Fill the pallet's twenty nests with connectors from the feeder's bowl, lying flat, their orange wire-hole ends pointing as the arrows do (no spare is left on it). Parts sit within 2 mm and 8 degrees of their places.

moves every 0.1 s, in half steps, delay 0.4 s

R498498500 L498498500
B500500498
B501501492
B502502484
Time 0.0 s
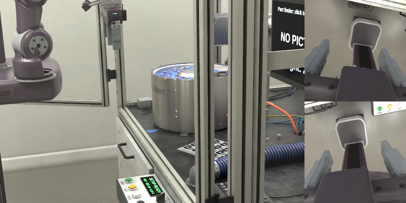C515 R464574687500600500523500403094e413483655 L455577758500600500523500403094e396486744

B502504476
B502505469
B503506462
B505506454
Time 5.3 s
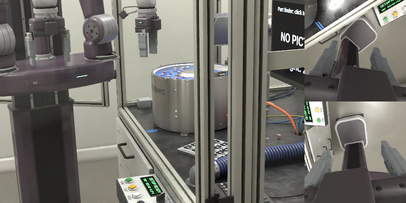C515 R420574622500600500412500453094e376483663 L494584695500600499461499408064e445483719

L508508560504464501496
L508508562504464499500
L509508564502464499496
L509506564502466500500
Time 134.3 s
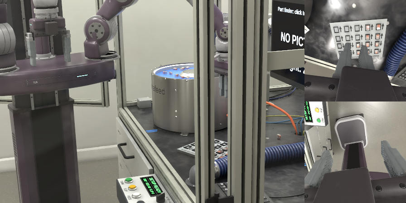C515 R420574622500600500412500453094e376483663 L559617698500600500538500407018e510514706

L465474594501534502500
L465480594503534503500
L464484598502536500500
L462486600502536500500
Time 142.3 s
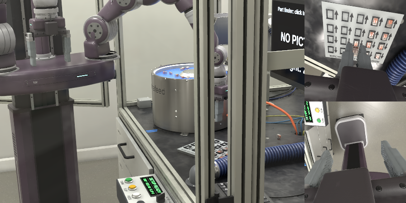C515 R420574622500600500412500453094e376483664 L552649683499600501566501425012e517532695

L498528501
L498514501
hold
hold
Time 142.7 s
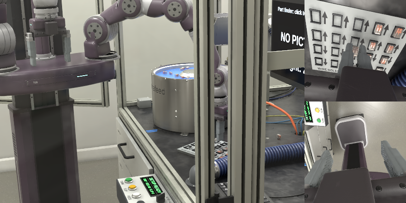C515 R420574622500600500412500453094e376483664 L552663682499600500568501426012e520545693

hold
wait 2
L497496503
hold
hold
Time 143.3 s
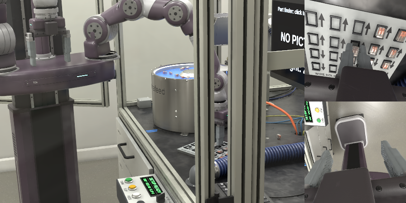C515 R420574622500600500412500453094e376483664 L552665682500600500568500426012e520546693

hold
L500500502
L500504502
L500506502
L498504500
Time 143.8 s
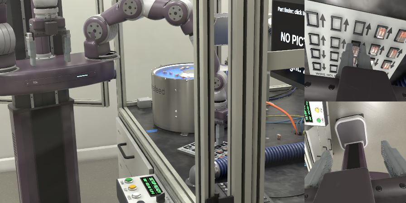C515 R420574622500600500412500453094e376483664 L552665682500600500568500426012e520546693

L498504500
hold
L498500501
hold
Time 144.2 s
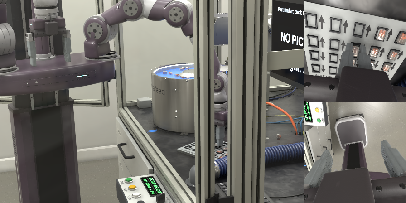C515 R421574622500600500412500453094e376483663 L553666682500600500568500426012e521548693

hold
L498498501500500500515
L498498500500500500505
hold
hold
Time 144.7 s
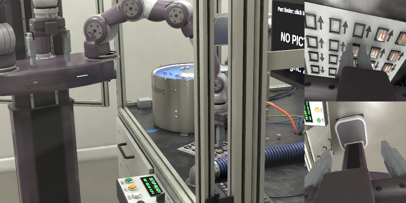C515 R420574622500600500412500453094e376483664 L552667682500600500568500426012e521548693

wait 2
L498486501
L498474501
L498456501
L497440503
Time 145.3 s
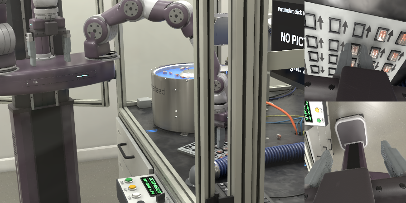C515 R420574622500600500412500453094e376483664 L552667682500600500568500426017e521548693

L497422505500496500500
L496408507500494500500
L497400514500490500500
L492398523500486502500
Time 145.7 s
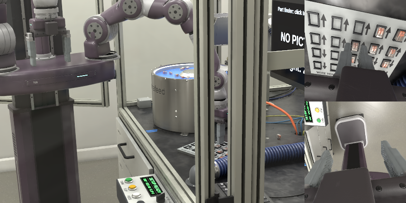C515 R420574622500600500412500453094e376483664 L553658683500600500568500426017e519541694

L490400533501482502500
L488404542501478502500
L485410554500476502500
L482418566500474502500
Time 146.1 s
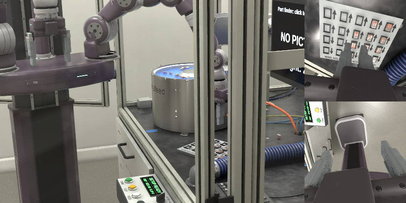C515 R420574622500600500412500453094e376483663 L552638685501600499573499431017e513524697

L479430579501474502500
L478442589502476500500
L479454596502474500500
L478466600501474502500
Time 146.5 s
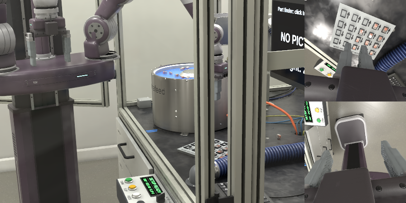C515 R420574622500600500412500453094e376483663 L549619696500600499584499445017e504509706

L478476602501476502500
L478482602502476500500
L477488604502474500500
L479490606502474500500
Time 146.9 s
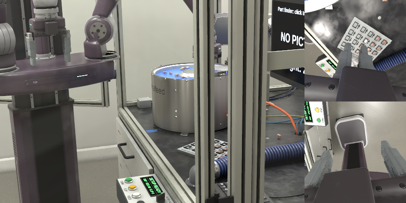C515 R420574622500600500412500453094e376483663 L546610714500600499592499460017e497501717

L479490606502476500500
L477490605502476500500
L477492604502474500500
L475492603504474501500
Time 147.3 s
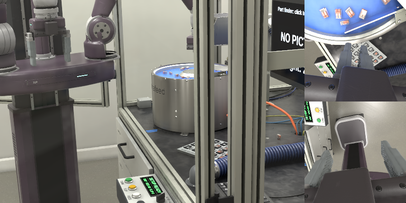C515 R420574623500600500412500453094e376483663 L541607735500600499597500477017e493499727

L473490605504476501500
L473490605502478500500
L475490605502480500500
L475494603502486500500
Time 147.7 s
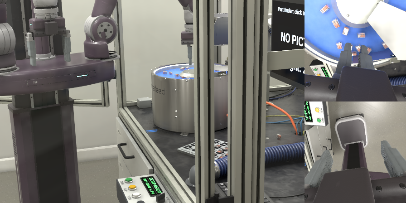C515 R420574623500600500412500453094e376483663 L537605758500600499600500496017e491500738

L475508595502490500500
L477526585502494500500
L484544556
L491554529
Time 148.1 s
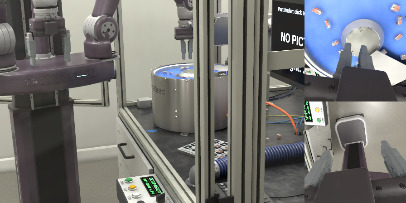C515 R420574623500600500412500453094e376483663 L532603780500600499599500511017e489503749

L498546510
L500530502
L500514500
hold
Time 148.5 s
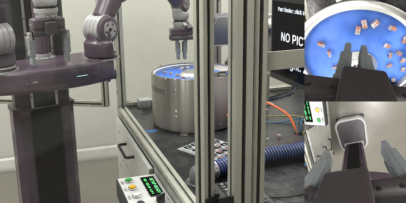C515 R420574623500600500412500453094e376483663 L528610795500600499599500514017e490510758

hold
hold
hold
L499498498
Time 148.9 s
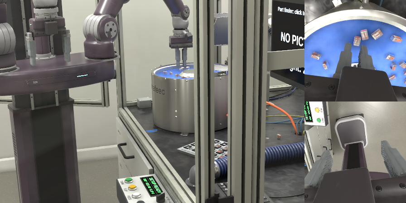C515 R420574623500600500412500453094e376483663 L528616796500600499599500514017e492512759

L499500496
hold
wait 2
L500500500
L502504500
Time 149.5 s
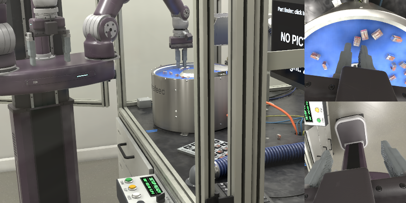C515 R420574623500600500412500453094e376483663 L528616796500600500599500514017e492512759

L502508500
L500510498
L499508498
L499506498
L499504498
hold
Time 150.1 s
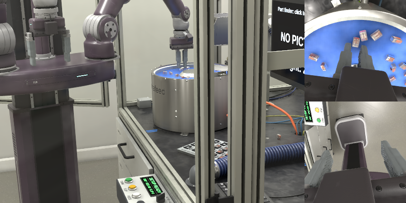C515 R420574623500600500412500453094e376483663 L529618796500600500599500514017e493514760

hold
L498498500500498500492
hold
hold
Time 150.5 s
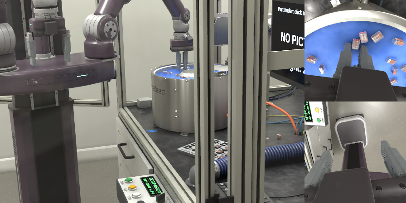C515 R420574623500600500412500453094e376483663 L529619796500600500599500514017e493514760

hold
hold
hold
L500486498
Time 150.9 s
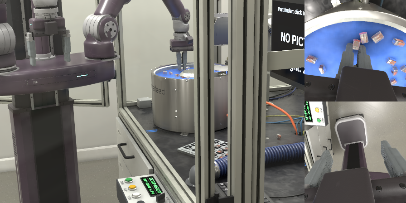C515 R420574623500600500412500453094e376483663 L529619796500600500599500515012e493515760

L500474498
L499458496
L500444490
L506440468500502500500
L512446443500504500500
L515466421500508500500
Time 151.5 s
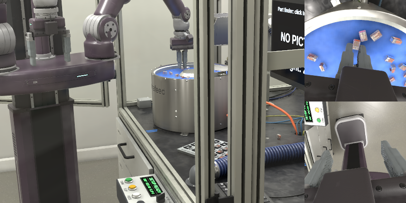C515 R420574623500600500412500453094e376483663 L529614796500600500599500515012e492512758

L521486406500512500500
L524500401500516500500
L523504403498520501500
L524506401498522501500
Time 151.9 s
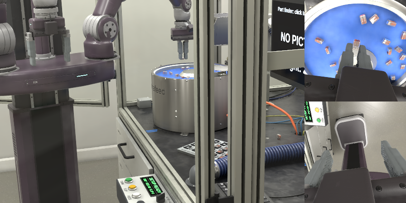C515 R420574623500600500412500453094e376483663 L531604787500600500599500513012e489504750

L527506397498524500500
L526506393498526500500
L524506393498526500500
L525508397498526500500
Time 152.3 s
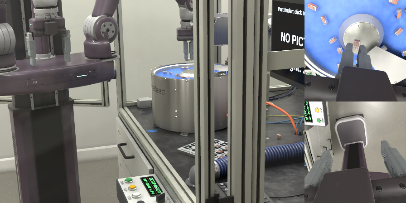C515 R420574623500600500412500453094e376483663 L537605764499600501600501498012e492501739

L524510401498526500500
L524510399498526500500
L525512397498526500500
L524514399498526500500
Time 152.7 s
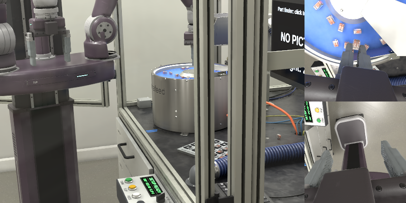C515 R420574623500600500412500453094e376483663 L542606744500600501598500482012e495501728

L521520402498526500500
L521530406498524500500
L522544411498524500500
L521558421499526498500
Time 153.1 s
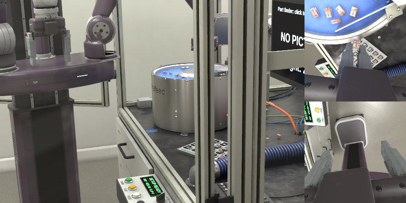C515 R420574623500600500412500453094e376483663 L548609723499600501593501463012e499503718

L517568430499526498500
L510580441498526500500
L508590450498524500500
L507596461499520498500
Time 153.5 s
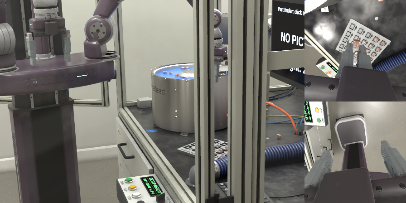C515 R420574622500600500412500453094e376483663 L553617703499600501585501447012e506511708

L507598471497518497500
L505596481499514498500
L501594488499508498500
L498580493
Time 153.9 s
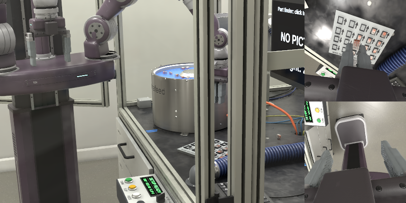C515 R420574622500600500412500453094e376483664 L556635691499600501574502433012e515525700

L496562499
L498544500
L498530500
L498516500
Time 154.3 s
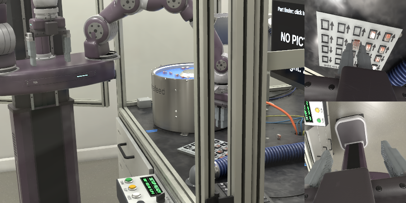C515 R420574622500600500412500453094e376483664 L557655687499600500568501427012e520541697

L498504501
hold
hold
hold
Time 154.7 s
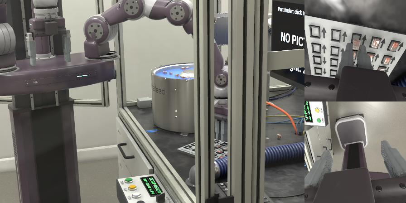C515 R420574622500600500412500453094e376483664 L557664686499600500568500427012e522548696

hold
hold
L498498501
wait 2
L498496501
hold
L498500501
L498504500
L500506500
L500508500
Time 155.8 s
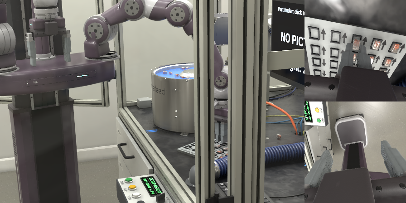C515 R420574622500600500412500453094e376483664 L557664687500600500568500427012e522548697

L498506500
L498504500
hold
hold
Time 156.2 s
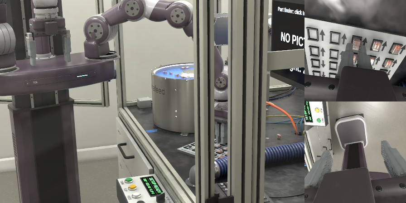C515 R420574622500600500412500453094e376483664 L557666687500600500568500427012e522549696

hold
hold
L498500501
L495500503
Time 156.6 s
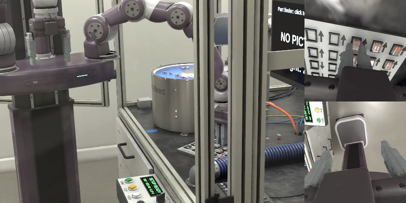C515 R420574622500600500412500453094e376483663 L557667686500600500568500427012e522550696

hold
L498500501
hold
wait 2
L498496500500500500507
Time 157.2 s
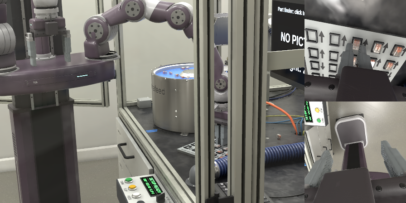C515 R421574622500600500412500453094e376483663 L557667687500600500568500427012e522550697

hold
L498498501
L498498501
hold
hold
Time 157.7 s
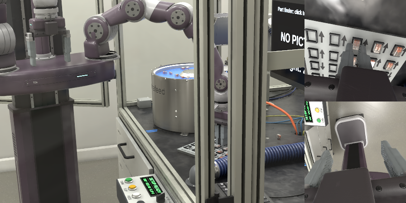C515 R420574622500600500412500453094e376483664 L557667687500600500568500427019e522550696

L498486501
L498474501
L498458500
L496442499
L497424503
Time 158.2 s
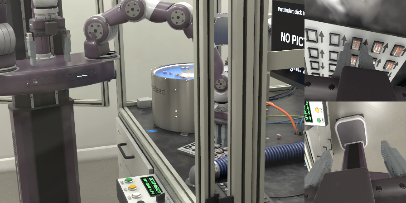C515 R420574622500600500412500453094e376483664 L557667687500600500568500427019e522549697

L496410507500502500504
L495406513
L493404519
L491402527501502502500
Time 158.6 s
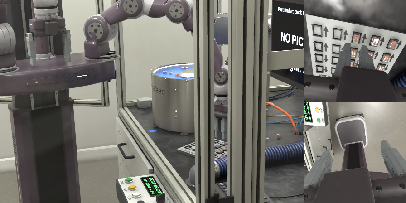C515 R420574622500600500412500453094e376483663 L557655687500600500568500427019e519539697

L492404535501504502500
L489410547500504502500
L484416558500504502500
L479426569
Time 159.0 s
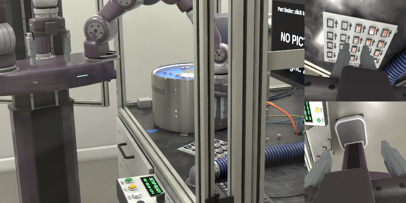C515 R420574622500600500412500453094e376483663 L556637690501600500567499426023e513522701

L477436579502504500500
L477450587502504500500
L478462591501504502500
L477474597501504502500
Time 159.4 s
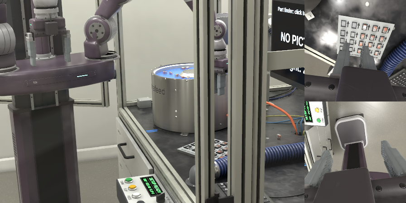C515 R420574622500600500412500453094e376483663 L553616703500600499565499424023e505509709

L474484599502504500500
L475492597502504500500
L477494597
L474494599502504500500
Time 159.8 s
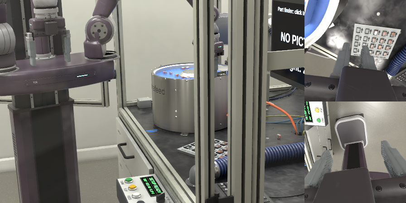C515 R420574622500600500412500453094e376483663 L549609719500600499563499422023e498503719

L474494601502504500500
L474492601502504500500
L474490601
L474490601502504500500
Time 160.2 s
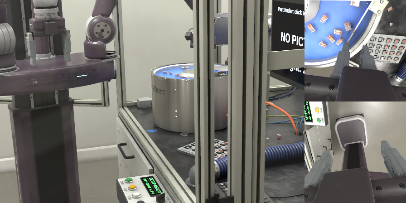C515 R420574623500600500412500453094e376483663 L545607740500600499561499421023e495501729

L474492599
L474492601502504500500
L474490601
L476492601502502500500
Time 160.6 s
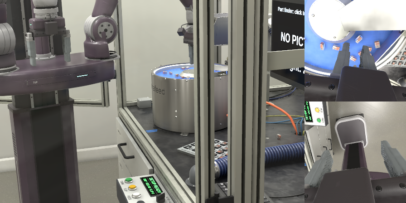C515 R420574623500600500412500453094e376483663 L539605761500600499558499419023e492502740

L476496601
L476510591502502500500
L479526577
L486542550
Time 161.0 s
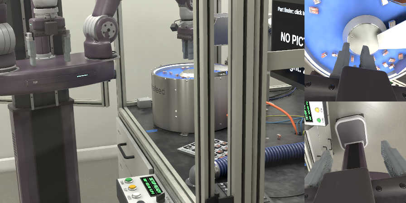C515 R420574623500600500412500453094e376483663 L534604783500600499556499417023e490505750

L490550524
L496544507
L500530500
L500514498
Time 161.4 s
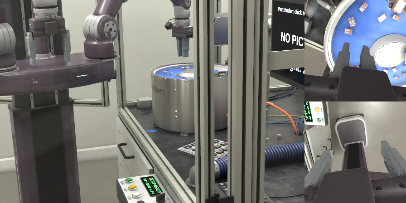C515 R420574623500600500412500453094e376483663 L530607801500600499555499417023e491512760

L498502500
hold
hold
hold
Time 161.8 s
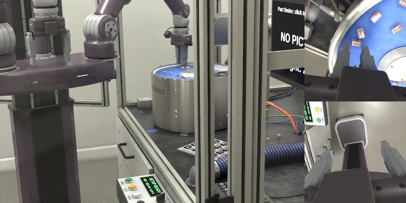C515 R420574623500600500412500453094e376483663 L529616803500600499555500417023e492516763

hold
L499498498
L499498496
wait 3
L500502498
